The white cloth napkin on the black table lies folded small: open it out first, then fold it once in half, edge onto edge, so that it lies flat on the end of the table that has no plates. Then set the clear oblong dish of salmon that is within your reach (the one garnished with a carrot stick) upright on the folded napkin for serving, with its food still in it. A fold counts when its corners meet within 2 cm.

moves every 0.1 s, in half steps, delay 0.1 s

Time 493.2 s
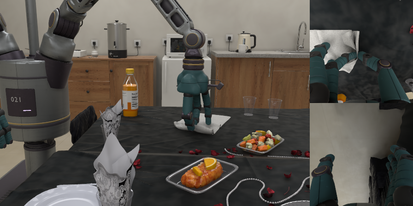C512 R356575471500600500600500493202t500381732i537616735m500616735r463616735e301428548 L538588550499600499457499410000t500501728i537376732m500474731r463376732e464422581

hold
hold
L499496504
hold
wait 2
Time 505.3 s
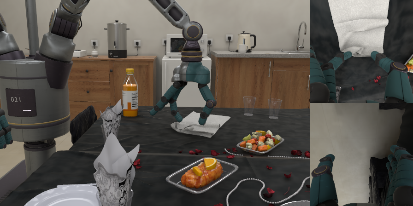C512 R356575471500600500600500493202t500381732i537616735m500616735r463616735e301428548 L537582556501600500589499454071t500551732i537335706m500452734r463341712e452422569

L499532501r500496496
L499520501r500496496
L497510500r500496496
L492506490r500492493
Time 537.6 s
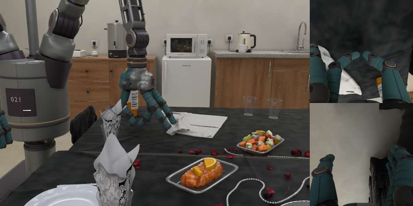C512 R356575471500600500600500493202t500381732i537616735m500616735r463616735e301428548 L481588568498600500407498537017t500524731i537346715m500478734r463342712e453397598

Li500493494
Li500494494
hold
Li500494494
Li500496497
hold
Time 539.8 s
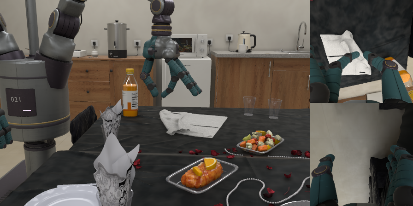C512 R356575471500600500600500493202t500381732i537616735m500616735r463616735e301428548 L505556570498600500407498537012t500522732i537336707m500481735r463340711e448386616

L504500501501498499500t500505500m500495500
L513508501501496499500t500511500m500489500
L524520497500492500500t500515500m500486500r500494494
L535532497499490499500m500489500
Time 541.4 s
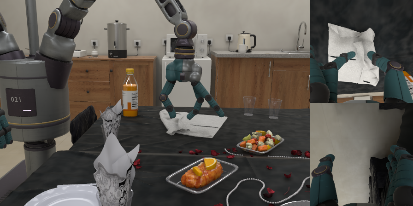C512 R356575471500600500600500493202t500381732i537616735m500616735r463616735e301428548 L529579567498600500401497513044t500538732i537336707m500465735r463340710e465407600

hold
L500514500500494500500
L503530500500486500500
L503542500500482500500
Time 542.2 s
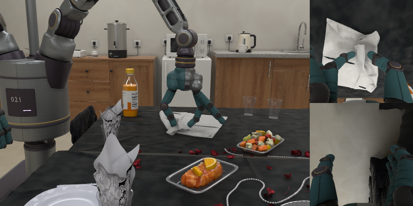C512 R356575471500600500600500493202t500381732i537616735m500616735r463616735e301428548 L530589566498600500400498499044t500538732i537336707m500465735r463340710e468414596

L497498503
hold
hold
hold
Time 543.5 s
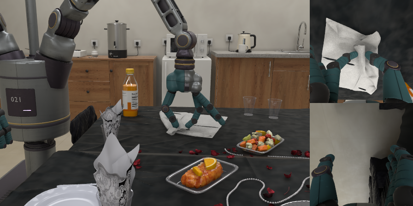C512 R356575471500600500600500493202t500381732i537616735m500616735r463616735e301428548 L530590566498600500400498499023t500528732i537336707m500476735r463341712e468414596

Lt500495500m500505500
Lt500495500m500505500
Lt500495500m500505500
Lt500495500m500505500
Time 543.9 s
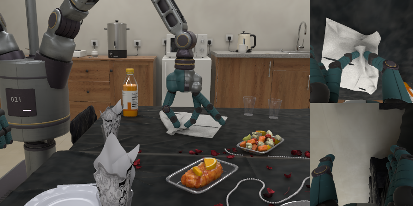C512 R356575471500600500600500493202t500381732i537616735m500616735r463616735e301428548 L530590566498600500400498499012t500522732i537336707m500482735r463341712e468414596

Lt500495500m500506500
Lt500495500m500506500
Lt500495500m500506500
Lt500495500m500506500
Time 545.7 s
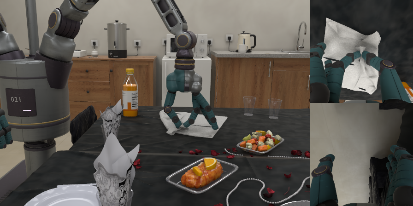C512 R356575471500600500600500493202t500381732i537616735m500616735r463616735e301428548 L530590566498600500400498499000t500515732i537367728m500488736r463366729e468414596

Lr500492495
hold
Li500501500
hold
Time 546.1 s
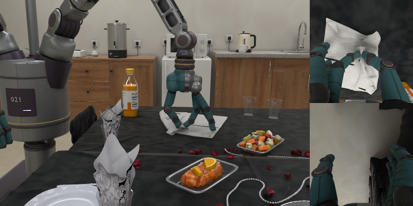C512 R356575471500600500600500493202t500381732i537616735m500616735r463616735e301428548 L530590566498600500400498499000t500515732i537375732m500488736r463364728e468414596

hold
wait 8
L486478501
L475460501
L469448501
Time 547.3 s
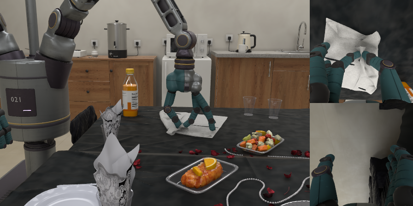C512 R356575471500600500600500493202t500381732i537616735m500616735r463616735e301428548 L529589566498600500400498499000t500515732i537376732m500488736r463362727e468413596

L469452501
L482470502
L492488500
L499498501
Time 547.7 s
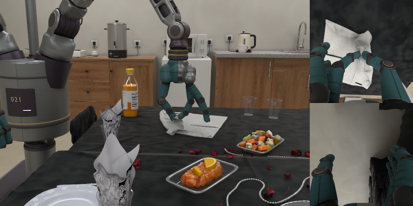C512 R356575471500600500600500493202t500381732i537616735m500616735r463616735e301428548 L523580566499600499400499499000t500515732i537376732m500488736r463362727e462405599

L500498500501500501500
hold
hold
hold
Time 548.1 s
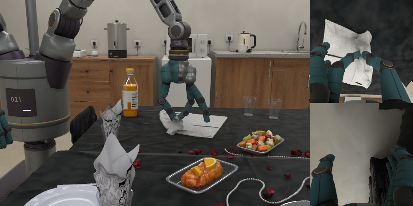C512 R356575471500600500600500493202t500381732i537616735m500616735r463616735e301428548 L523580566498600500400498499000t500515732i537376732m500488736r463362727e462406598

hold
L483492501500504500500
L465490500500508500500
L443488500500514500500
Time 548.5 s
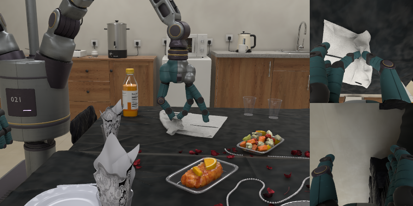C512 R356575471500600500600500493202t500381732i537616735m500616735r463616735e301428548 L521580566498600500400498501000t500515732i537376732m500488736r463362727e462405598

L431488499500518500500
L423492498500520500500
L423500498501520501500
L426508498501520501500
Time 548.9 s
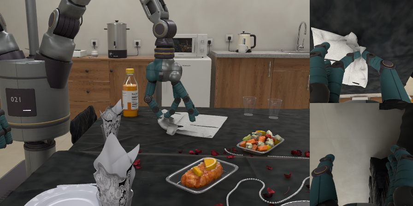C512 R356575471500600500600500493202t500381732i537616735m500616735r463616735e301428548 L505579565499600500401499516000t500515732i537376732m500488736r463362727e455398600

L428514499501520501500
L429518500500518503500
L435520500500518503500
L442522504500516503500
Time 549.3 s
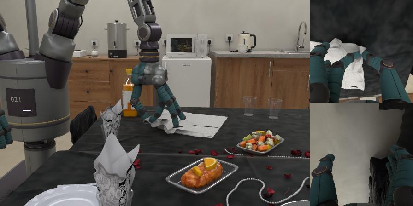C512 R356575471500600500600500493202t500381732i537616735m500616735r463616735e301428548 L492583565499600500404499528000t500515732i537376732m500488736r463362727e452397599

L449520505501512501500
L462514506500508500500
L472508504499506501500
L486502503
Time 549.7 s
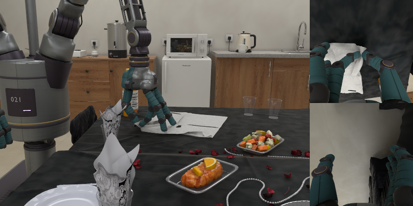C512 R356575471500600500600500493202t500381732i537616735m500616735r463616735e301428548 L483587565500600501407499536000t500515732i537376732m500488736r463362727e451397596

hold
L499496501
hold
hold
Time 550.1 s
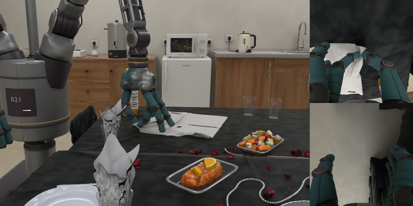C512 R356575471500600500600500493202t500381732i537616735m500616735r463616735e301428548 L482588566499600500407499537000t500515732i537376732m500488736r463362727e451398596

hold
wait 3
Lt500474487i500496498m500541477r500493495
Lt500492494i500481490m500518489r500487491
Lt500513499i500471483m500490497r500477483
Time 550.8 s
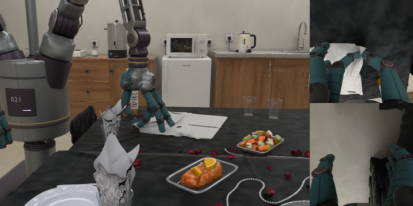C512 R356575471500600500600500493202t500381732i537616735m500616735r463616735e301428548 L482588566498600500407498537000t500515732i537374731m500488736r463361726e452398596

Lt500520500i500473483m500479499r500481485
Lt500522501i500480486m500476501r500490491
Lt500514501i500486489m500484502r500494494
Lt500505500m500495500r500493494
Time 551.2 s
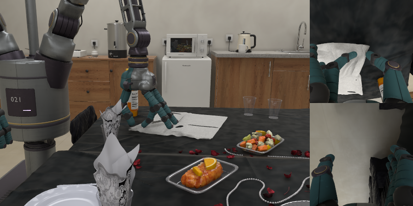C512 R356575471500600500600500493202t500381732i537616735m500616735r463616735e301428548 L482588566498600500407498537037t500534732i537342712m500468734r463347716e452398596

hold
Lt500499500m500501500r500494495
L499498501r500494494
Lr500494494
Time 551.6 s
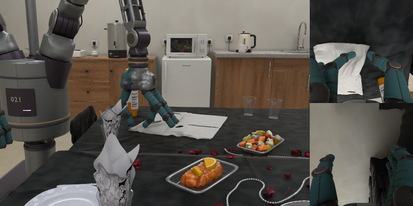C512 R356575471500600500600500493202t500381732i537616735m500616735r463616735e301428548 L482588566498600500407498537041t500536732i537336707m500467735r463343713e452398596

L499498501
Lr500489490
L497498503
Lr500490491
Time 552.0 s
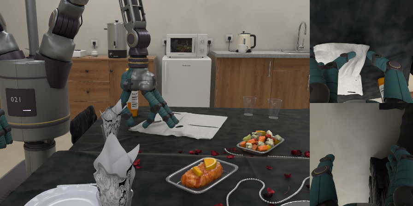C512 R356575471500600500600500493202t500381732i537616735m500616735r463616735e301428548 L482588566498600500407498537040t500536732i537336707m500467735r463341712e452398596

L499498501r500494495
hold
L499498501r500499499
L499490501
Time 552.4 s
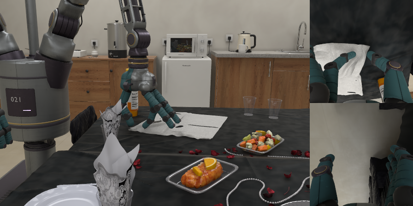C512 R356575471500600500600500493202t500381732i537616735m500616735r463616735e301428548 L482589566498600500407498537040t500536732i537336707m500467735r463335706e452398596

L499472501r500501501
L501452501t500494500m500506500
L510436501t500488500m500511500
L527432497t500488500m500512500
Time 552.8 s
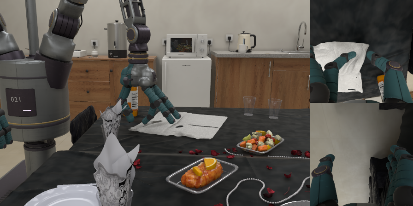C512 R356575471500600500600500493202t500381732i537616735m500616735r463616735e301428548 L483580566499600500407499537031t500531732i537336707m500472735r463335706e448393601

L545432495t500493498i500503502m500510497r500502502
L549442494t500498500i500500499m500502500r500501500
L545456495t500496499i500499500m500505499
L527472497t500489496i500505504m500516494r500503503
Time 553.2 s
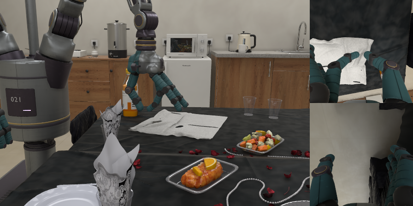C512 R356575471500600500600500493202t500381732i537616735m500616735r463616735e301428548 L492569564498600500407498537016t500524731i537337707m500480734r463341711e447389607

L511486499t500499500i500499500m500501500r500495496
L501494501501500499500t500494498i500505504m500508497r500497497
Lt500504502i500497497m500491504r500495496
Li500498498r500496496
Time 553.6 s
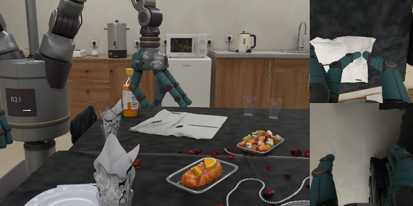C512 R356575471500600500600500493202t500381732i537616735m500616735r463616735e301428548 L494568564498600501407498537002t500518730i537340710m500488731r463341711e447389607

L508502510t500504502r500494494
L522514520
L541530535r500495495
L557544550
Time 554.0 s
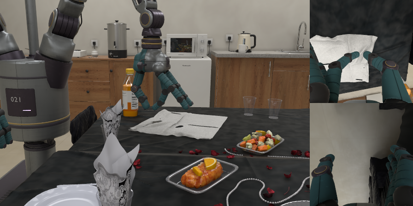C512 R356575471500600500600500493202t500381732i537616735m500616735r463616735e301428548 L497570566498600501407498537012t500522731i537336706m500481734r463341711e448390606

L563552555
L556556551
L537554534r500494494
L516552518
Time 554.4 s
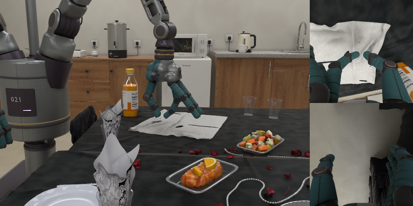C512 R356575471500600500600500493202t500381732i537616735m500616735r463616735e301428548 L510584577497600501407497537013t500522732i537336706m500481734r463340710e461401604

L492540509
L465520512
L448502518
L443494518
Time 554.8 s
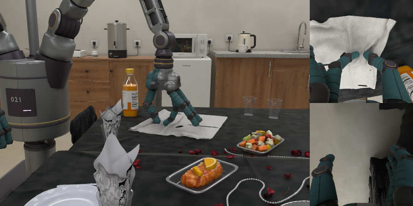C512 R356575471500600500600500494202t500381732i537616735m500616735r463616735e301428548 L506590579498600501407498537013t500522732i537336706m500481734r463340710e463404603

L443496521
L444496520
L444496520
L443496521
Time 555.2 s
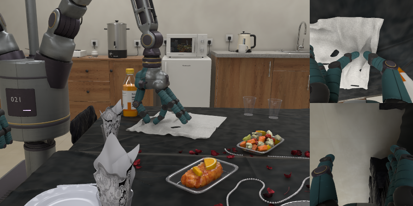C512 R356575471500600500600500493202t500381732i537616735m500616735r463616735e301428548 L495589583499600500407499537013t500522732i537336706m500480734r463340710e459399604

L443496521
L443496521
L443496518
L443496518
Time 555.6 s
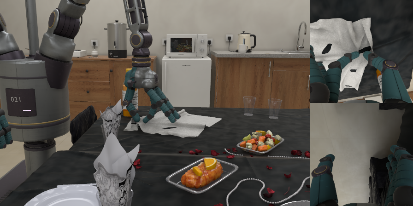C512 R356575471500600500600500493202t500381732i537616735m500616735r463616735e301428548 L482589587499600500407499537013t500522732i537336706m500480734r463340710e455395605

L450484514
L462462509
L484442496
L511430483
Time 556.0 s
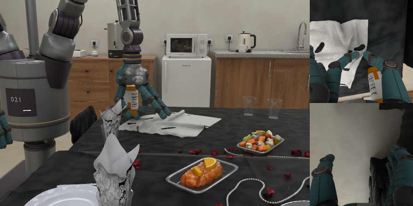C512 R356575471500600500600500493202t500381732i537616735m500616735r463616735e301428548 L474583589500600500407500537013t500522732i537336706m500480734r463340710e448389608

L540434468
L566444455
L584452447e511508497
L589454444
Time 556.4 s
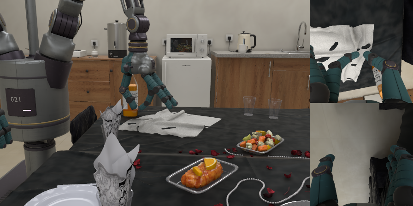C512 R356575471500600500600500493202t500381732i537616735m500616735r463616735e301428548 L486571580498600501407498537013t500522732i537336706m500480734r463340710e445385612

L591454445
L587452444
L577458451
L561466463
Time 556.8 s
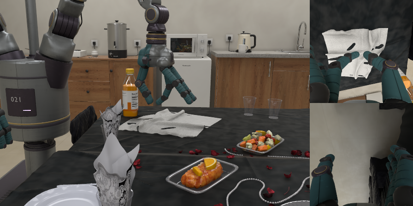C512 R356575471500600500600500493202t500381732i537616735m500616735r463616735e301428548 L504562568497600502407497537013t500522732i537336706m500480734r463340710e448389609

L537478477
L517488491
hold
L499496501
